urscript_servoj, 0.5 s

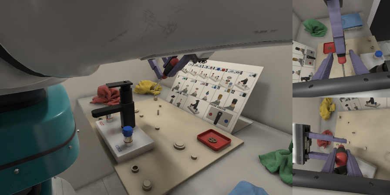R joints 92 34 -83 95 -63 59 -125, 480 31 273, 0 71 -71, 0 -71 -71, 29. L joints 80 45 -70 97 113 -69 -41, 482 51 252, 0 -71 -71, -100 -1 1, 52. Torso joints 354. Base. Camera 117 -397 382, 49 79 -36, 85 -53 -2
servoj([1.6124, 0.6007, -1.4501, 1.6501, -1.1049, 1.0342, -2.1804]) # right
rq_move(198) # right
servoj([1.3966, 0.7777, -1.2149, 1.6948, 1.9735, -1.2060, -0.7127]) # left
rq_move(151) # left
set_torso([0.354])
set_base([0.000, 0.000, 0.0000])

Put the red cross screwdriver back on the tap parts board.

servoj([1.6130, 0.6009, -1.4511, 1.6510, -1.1067, 1.0326, -2.1781]) # right
rq_move(144) # right
servoj([1.3959, 0.7784, -1.2140, 1.6975, 1.9708, -1.2055, -0.7124]) # left
rq_move(255) # left
set_base([0.000, 0.000, 0.0002])
